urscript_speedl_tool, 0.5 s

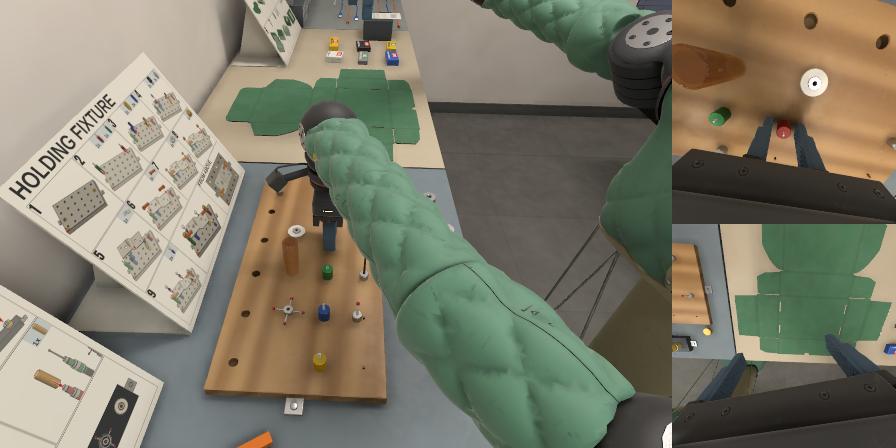R 53 243 984, 0 100 0, -22 0 98, 110. L -7 501 519, 0 100 0, 5 0 100, 30. Base. Camera 516, 0 67 74, 100 -1 0

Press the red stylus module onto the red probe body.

speedl(in_tool([0.000, 0.000, 0.000, 0.00, 0.00, 0.00]), a=5) # right
rq_move(0) # right
speedl(in_tool([0.000, -0.001, 0.001, 0.00, -0.01, 0.00]), a=5) # left
rq_move(254) # left
set_base([0.000, 0.000, 0.000])
